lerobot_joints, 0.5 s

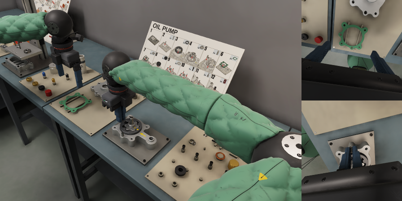R joints 98 22 -94 108 -84 86 -4, 665 84 837, 1 1 -100, 100 0 1, 7. L joints 95 65 -81 121 98 -100 57, 640 329 908, -1 0 -100, 0 -100 0, 108. Torso joints 454. Base. Camera 252 -380 1388, 62 50 -61, 64 -77 3
{"right_j1.pos": 98.2, "right_j2.pos": 22.4, "right_j3.pos": -94.0, "right_j4.pos": 108.5, "right_j5.pos": -84.1, "right_j6.pos": 86.2, "right_j7.pos": -4.5, "right_grip.pos": 6, "left_j1.pos": 94.5, "left_j2.pos": 64.7, "left_j3.pos": -81.3, "left_j4.pos": 120.7, "left_j5.pos": 98.1, "left_j6.pos": -100.1, "left_j7.pos": 56.7, "left_grip.pos": 98, "t1.pos": 454.5, "forward.pos": 0.0, "left.pos": 0.0, "turn_left.pos": 0.0}

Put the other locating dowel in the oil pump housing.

{"right_j1.pos": 97.4, "right_j2.pos": 22.2, "right_j3.pos": -94.7, "right_j4.pos": 108.3, "right_j5.pos": -84.7, "right_j6.pos": 86.0, "right_j7.pos": -4.5, "right_grip.pos": 0, "left_j1.pos": 94.5, "left_j2.pos": 64.7, "left_j3.pos": -81.3, "left_j4.pos": 120.6, "left_j5.pos": 98.1, "left_j6.pos": -100.2, "left_j7.pos": 56.7, "left_grip.pos": 98, "t1.pos": 453.9, "forward.pos": 0.0, "left.pos": 0.0, "turn_left.pos": 0.0}
